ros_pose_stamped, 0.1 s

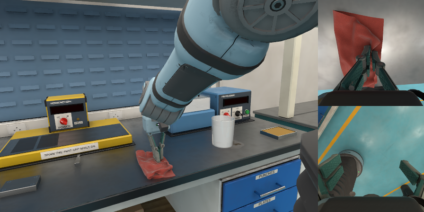R 521 -387 180, 0 0 -100, 0 -100 0, 120. L 440 493 20, 2 -3 -100, 67 -74 3, 3. Camera -171 233 339, 90 37 -21, 37 -93 -4
right_pose: {position: {x: 0.5209, y: -0.3874, z: 0.1798}, orientation: {x: -1.000, y: 0.000, z: 0.000, w: 0.000}}
right_gripper: {position: 0.1200}
left_pose: {position: {x: 0.4396, y: 0.4926, z: 0.0199}, orientation: {x: 0.933, y: 0.359, z: 0.003, w: 0.015}}
left_gripper: {position: 0.0030}

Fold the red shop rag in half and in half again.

right_pose: {position: {x: 0.5210, y: -0.3871, z: 0.1799}, orientation: {x: -1.000, y: 0.000, z: 0.000, w: 0.000}}
left_pose: {position: {x: 0.4370, y: 0.4954, z: 0.0188}, orientation: {x: 0.933, y: 0.359, z: 0.003, w: 0.015}}
left_gripper: {position: 0.0000}
